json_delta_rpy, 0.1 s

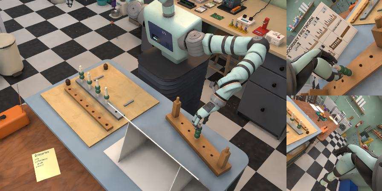R 411 -375 293, 0 0 -100, 100 0 0, 81, tips 13 -10 103, 18 89 104, 3 90 105. L 429 547 120, 3 1 -100, -99 13 -3, 30, tips 12 -18 104, 18 -60 105, 3 -61 106. Base. Camera 1132 942 993, -50 -53 -69, -75 66 4

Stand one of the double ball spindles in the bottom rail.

{"left": {"position": {"x": -0.1, "y": -0.4, "z": 10.9}}}
